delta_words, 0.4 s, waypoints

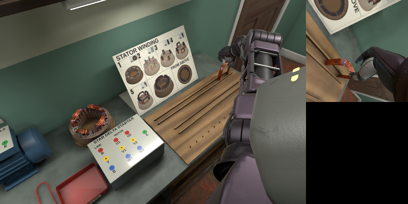R 360 567 784, 34 90 27, -63 0 77, 19, tips 12 17 105, 13 62 105, 6 37 63, -9 34 56, -18 33 50. Base. Camera 674, -3 74 67, 100 4 0

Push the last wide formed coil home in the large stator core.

R right 5 down 28 away 7 tipaway 0 close 1t500500500i500500500m500500500r501500500l500500500 B500500500
